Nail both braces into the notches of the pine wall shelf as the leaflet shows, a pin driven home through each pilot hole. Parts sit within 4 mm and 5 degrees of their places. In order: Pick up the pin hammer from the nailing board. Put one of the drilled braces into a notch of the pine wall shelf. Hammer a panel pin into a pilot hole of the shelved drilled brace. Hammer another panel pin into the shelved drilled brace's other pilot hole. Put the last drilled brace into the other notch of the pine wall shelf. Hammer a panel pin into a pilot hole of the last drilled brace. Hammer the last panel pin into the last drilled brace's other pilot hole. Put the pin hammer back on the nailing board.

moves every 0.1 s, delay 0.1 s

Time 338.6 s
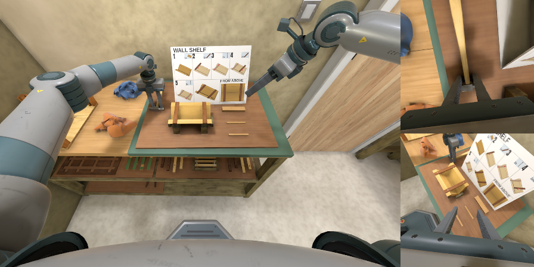C552 R551586370462587532563499577060e645535299 L439646411500600500600500502034e403563334 E500552

L499469499
L498461497
L496454491
L492451485499500500507
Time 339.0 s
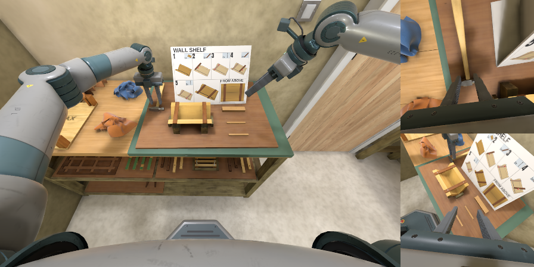C552 R551586370462587532563499577060e645535299 L438636411500600501600500502038e401559334 E500552

L489449477
Re498500502 L487448471499500500506e471470486
L486447466
L486446465500500500506
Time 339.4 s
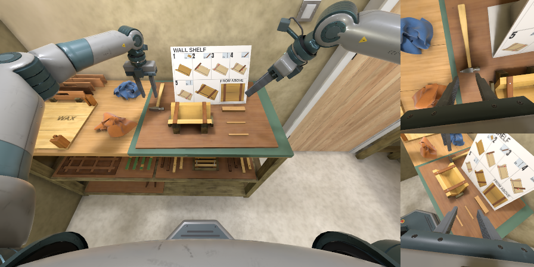C552 R551586370462587532563499577060e645535299 L435619404500600501600500502051e392550330 E500552

L486446464
L486449466499500499503
L488457472
L491468479
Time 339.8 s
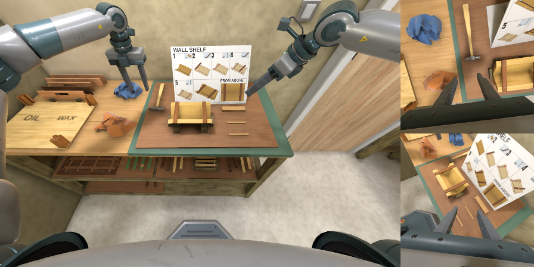C552 R551586370462587532563499577060e645535299 L430601392500600501600500502060e381540323 E500552

L495482487
hold
hold
hold
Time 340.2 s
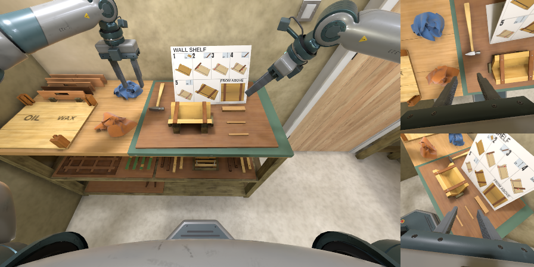C552 R551586370462587532563499577060e645535299 L429595388500600500600500502060e377536320 E500552

hold
hold
hold
hold
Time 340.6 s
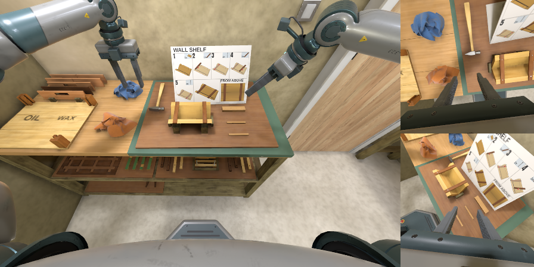C552 R551586370462587532563499577060e645535299 L429595388500600500600500502060e377536320 E500552

hold
hold
hold
hold
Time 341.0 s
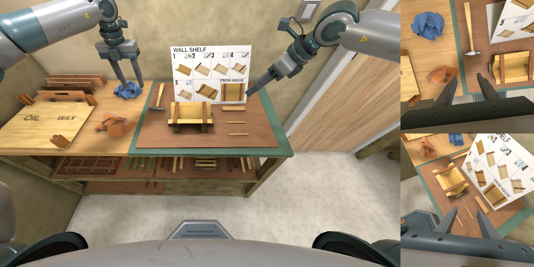C552 R551586370462587532563499577060e645535299 L429595388500600500600500502060e377536320 E500552

done
